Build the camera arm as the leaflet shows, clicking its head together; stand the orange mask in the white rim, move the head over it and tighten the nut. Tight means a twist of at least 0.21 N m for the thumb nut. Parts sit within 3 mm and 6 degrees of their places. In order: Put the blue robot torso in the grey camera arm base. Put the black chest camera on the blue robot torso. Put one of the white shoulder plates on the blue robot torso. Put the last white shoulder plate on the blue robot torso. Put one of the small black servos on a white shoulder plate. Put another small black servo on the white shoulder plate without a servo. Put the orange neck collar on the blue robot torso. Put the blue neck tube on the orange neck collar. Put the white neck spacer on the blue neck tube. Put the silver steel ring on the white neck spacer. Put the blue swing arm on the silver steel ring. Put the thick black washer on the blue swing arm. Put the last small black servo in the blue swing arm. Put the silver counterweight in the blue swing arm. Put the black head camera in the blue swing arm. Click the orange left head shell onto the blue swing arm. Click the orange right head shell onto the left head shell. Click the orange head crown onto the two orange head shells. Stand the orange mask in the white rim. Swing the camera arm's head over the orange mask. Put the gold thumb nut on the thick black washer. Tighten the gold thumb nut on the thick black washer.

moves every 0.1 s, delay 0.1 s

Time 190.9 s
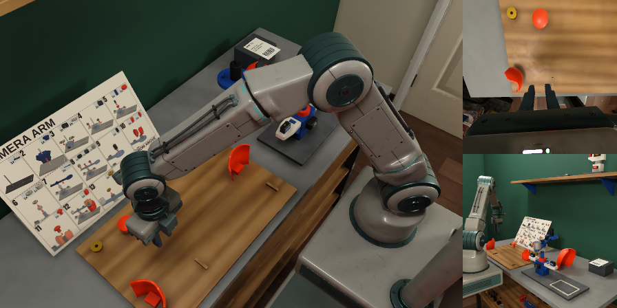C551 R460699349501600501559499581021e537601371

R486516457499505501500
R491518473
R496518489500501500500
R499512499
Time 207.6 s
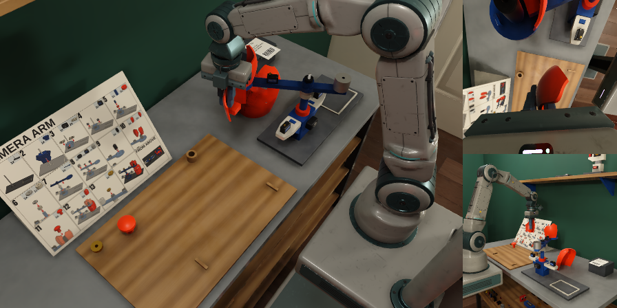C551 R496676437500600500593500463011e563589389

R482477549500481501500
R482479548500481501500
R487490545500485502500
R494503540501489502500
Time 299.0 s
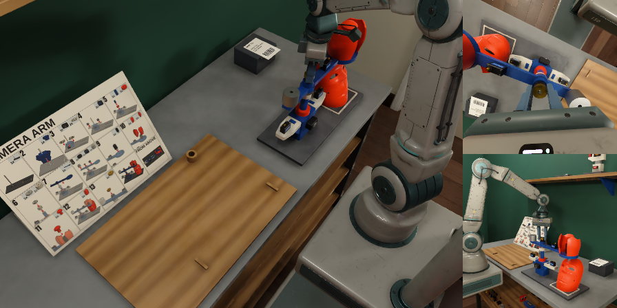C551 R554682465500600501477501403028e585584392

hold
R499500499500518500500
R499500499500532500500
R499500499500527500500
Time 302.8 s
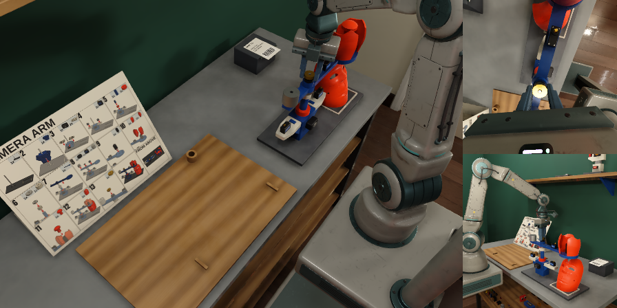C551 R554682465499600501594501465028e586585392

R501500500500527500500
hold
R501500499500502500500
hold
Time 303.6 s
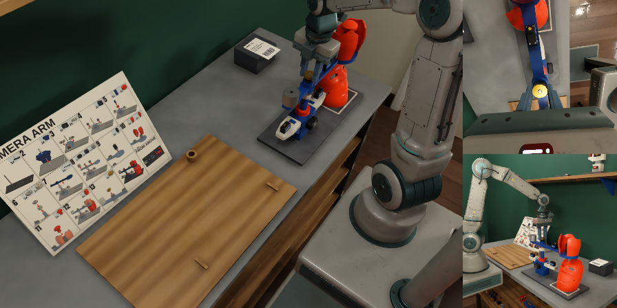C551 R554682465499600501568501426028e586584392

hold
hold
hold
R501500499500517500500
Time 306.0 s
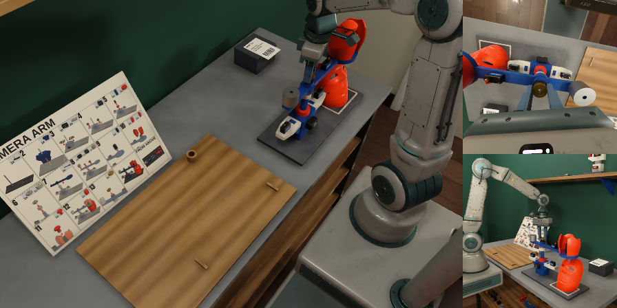C551 R554682465500600502451501413028e585584392

hold
hold
hold
R501500498499500500514
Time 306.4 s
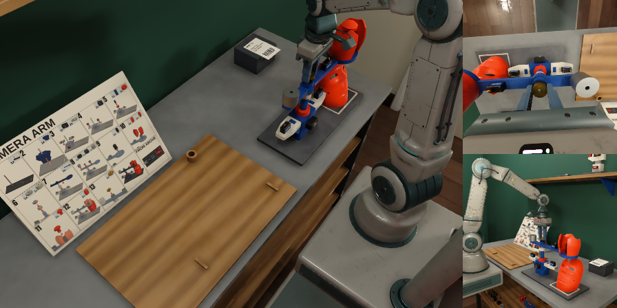C551 R554682465500600502438501422028e585584391

R501500498499500500510
hold
hold
R500500500500488500500
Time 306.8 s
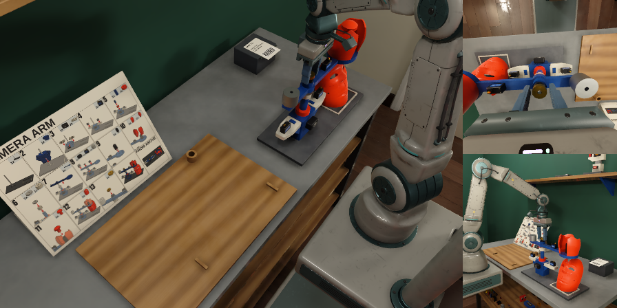C551 R554682465500600501437501422038e585584392

R500500500500465500500
R500500500500448500500
R500500500501441500500
R500500501501440500500
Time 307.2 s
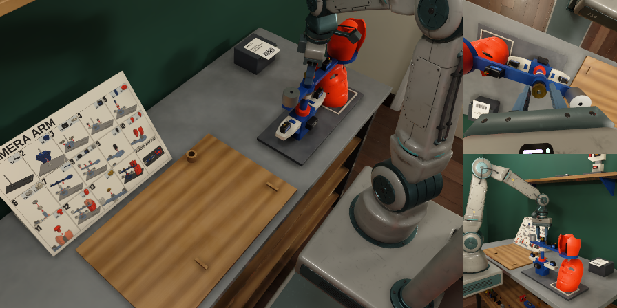C551 R554682464500600501483501401038e585584392

R500500500500440500500
R500500500500440500500
R500500500500441500500
R500500500500440500500e504500504
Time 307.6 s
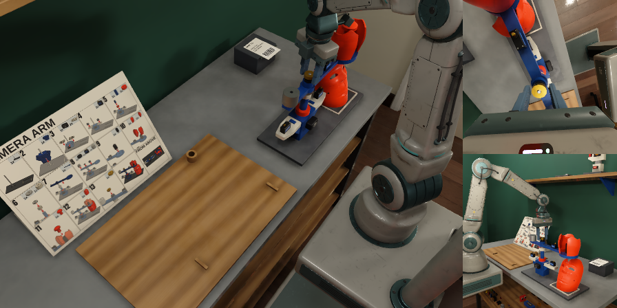C551 R554682465499600501563501422038e586584392

R500500501500440499500
R501500501500453500500
R499500500500475500500
R500500500500493500462
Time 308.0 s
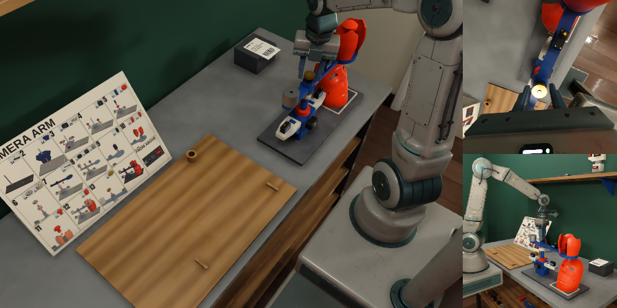C551 R554682465499600500599501483038e587584393

R500500500
hold
hold
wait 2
R500500500500517500500
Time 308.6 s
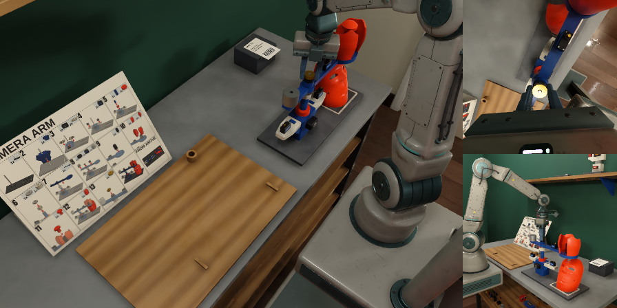C551 R554682465499600500599501485028e587585393

R500500500500532500500
R501500500500527500500
hold
R501500500500502500500
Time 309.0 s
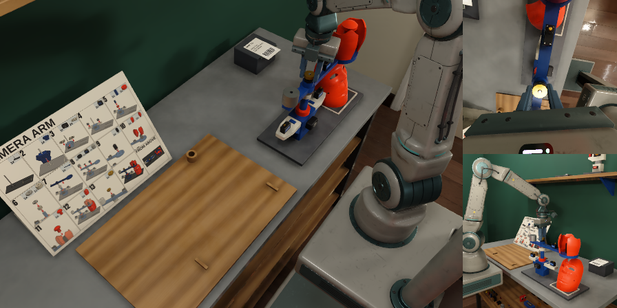C551 R554682465499600500590501456028e587584393

hold
hold
R501500500500517500500
R501500500500532500500
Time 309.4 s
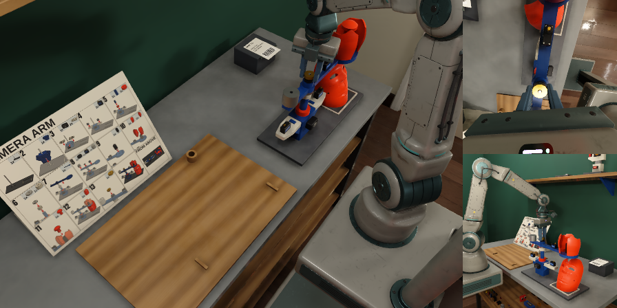C551 R554682465499600500589501454028e587584393

R501500499500527500500
hold
hold
hold
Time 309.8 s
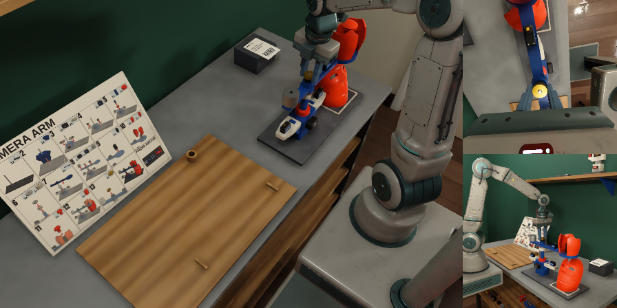C551 R554682465499600501571501430028e586584392

R501500499500500500520
hold
hold
hold
R500494500
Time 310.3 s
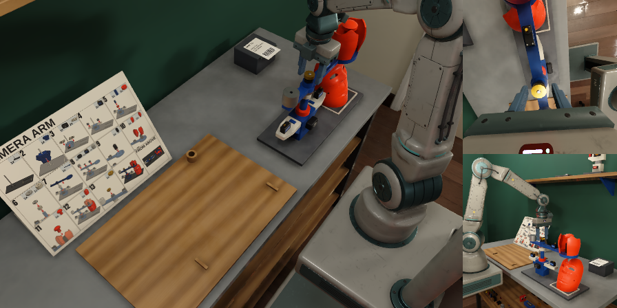C551 R554682465499600501571501429048e587584392

R500484500
R502471495
R506460486
R511456474
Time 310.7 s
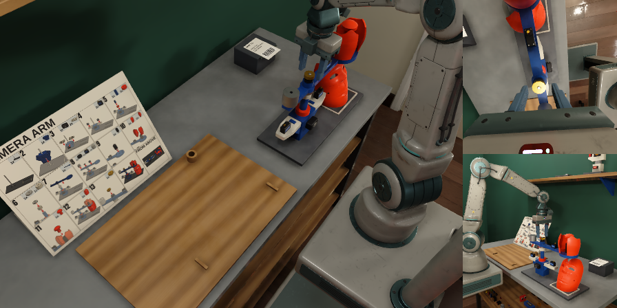C551 R555676464499600501571501429048e587584389

R515458464
R518463460
R518465460
R516471465
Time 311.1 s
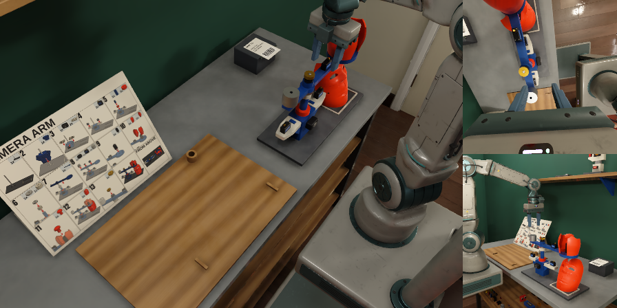C551 R560659451499600501571502429048e593582371

R511478474
R507487484
hold
hold
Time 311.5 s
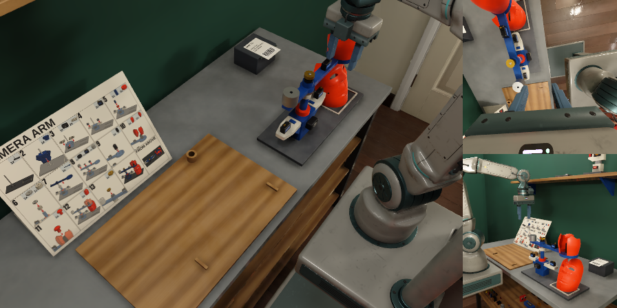C551 R565650440499600501571502429048e597584358

hold
R500500500
R500500500500499500500
R499502503500494500500
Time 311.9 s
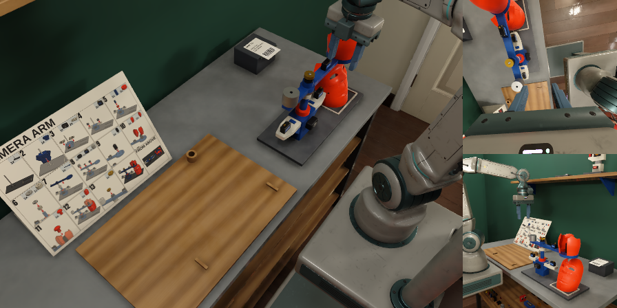C551 R565650439499600501571501429048e597584358

R497506507500488500500
R495510512500480500500
R493513516500473500491
R492515518500469500500
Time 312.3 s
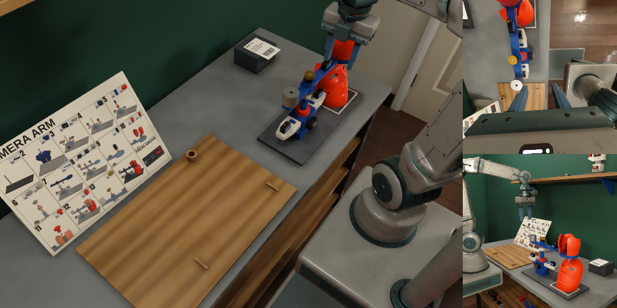C551 R564652443499600500584501446043e597583361

R492516519500467500500
R492517519500466500500
R492517519500466500500
R492517519500466500500
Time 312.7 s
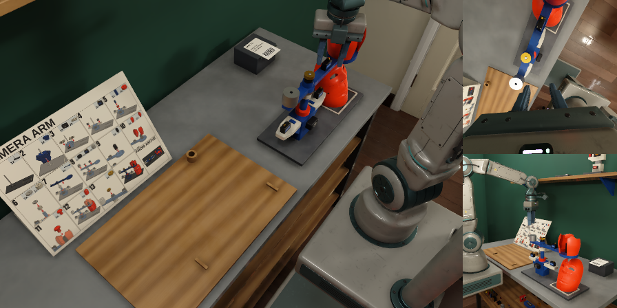C551 R560659450499600500599501489039e594582370

R492516519501466500500
R491516519501466501500
R492516518500466501500
R492516518500468500500
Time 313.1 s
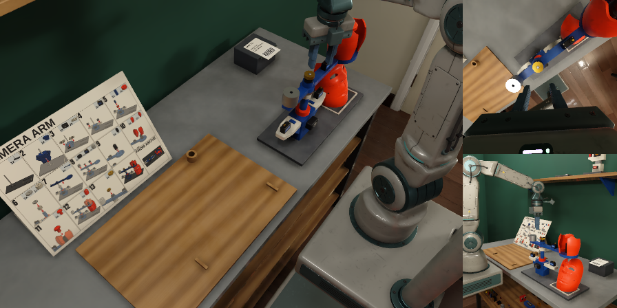C551 R557666458499600499593501536039e591583380

R493514517501471500500
R494510512501477500500
R497508508500484500500
R499512504500492500500
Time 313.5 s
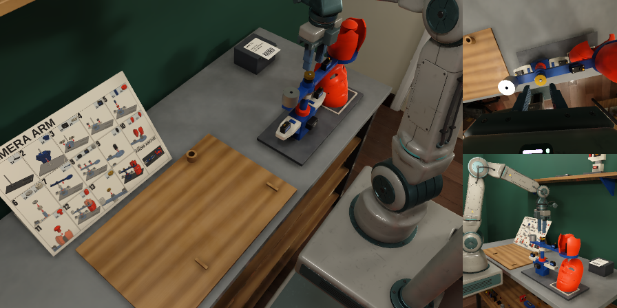C551 R554671464500600499573501568039e587584388

R500516502
R500519500
R500518500
R500515500
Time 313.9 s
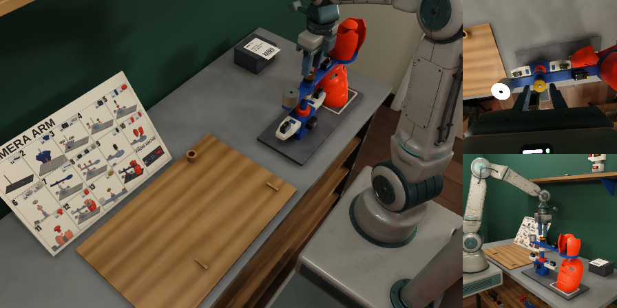C551 R554677465500600499570501571039e586584391

R500512499500500500461
hold
R500503500
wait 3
R500502500500524500500
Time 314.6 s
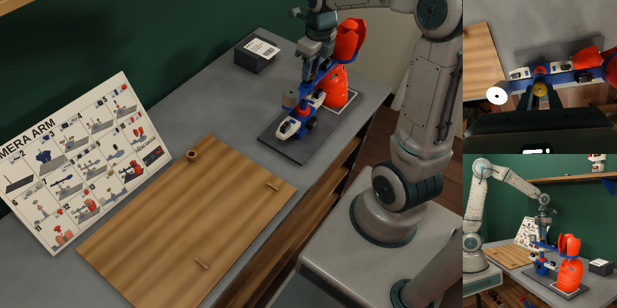C551 R554681465500600499570501571028e585584392

R500501500500549500500
R500500500499562500500
R500500500499563500500
R500500500500563500500
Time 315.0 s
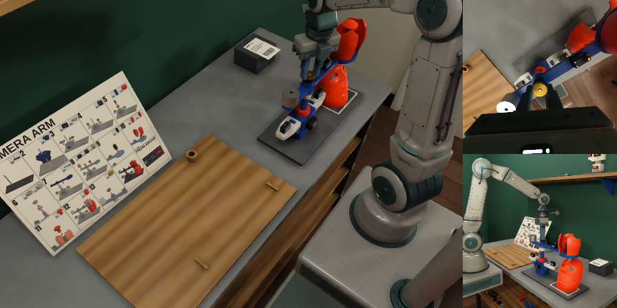C551 R554681465499600500597501526028e585584392

R501500500500563500500
R501500500500563500500
R501500500500559500500
R501500500500540500500
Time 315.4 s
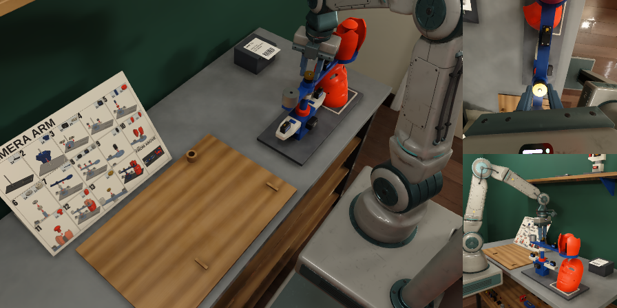C551 R554681465499600500582501443029e585584391

hold
R500500499
hold
hold
R500500499500500500520
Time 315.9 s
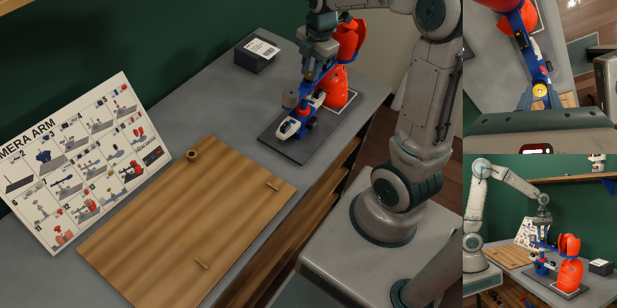C551 R554681465499600501558501418028e584584391

hold
hold
hold
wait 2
R500494500
